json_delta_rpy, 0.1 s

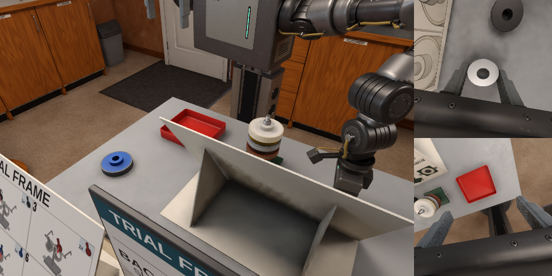R 455 43 370, 0 0 -100, 0 -100 0, 110. L 397 547 22, 0 0 -100, -97 -26 0, 49. Camera 921 571 553, -59 -50 -63, -65 76 1

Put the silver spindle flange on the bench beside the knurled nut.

{"left": {"position": {"x": 0.2, "y": 0.2, "z": -2.5}, "grip": 0.36}}
